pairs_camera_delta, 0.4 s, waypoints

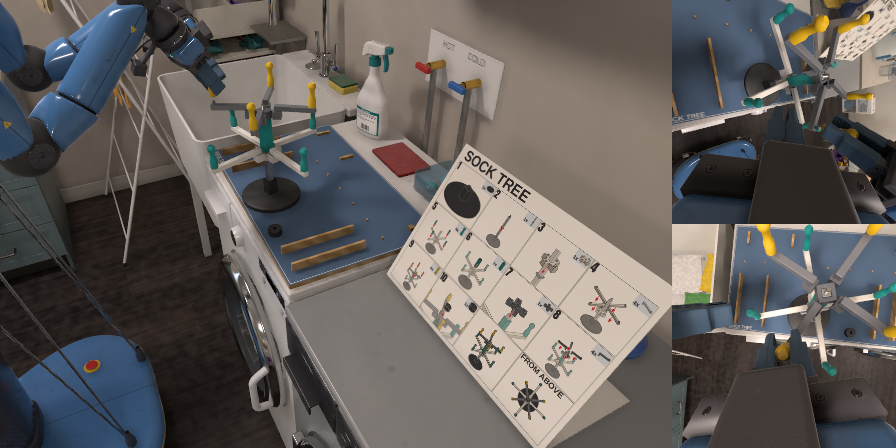R -256 -291 1069, 40 47 79, 67 44 -60, 19. L -268 -337 1156, 59 80 7, 9 2 -100, 5. Base. Camera 1570, 0 -79 -62

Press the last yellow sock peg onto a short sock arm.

R: position x=+0 y=+2 z=+1 rotation rx=+0.0 ry=-0.3 rz=-0.4 grip=-19 | L: position x=-30 y=+59 z=-11 rotation rx=-28.0 ry=+2.6 rz=-9.0 grip=-5 | base forward=+0 left=+0 turn_left=+0.0
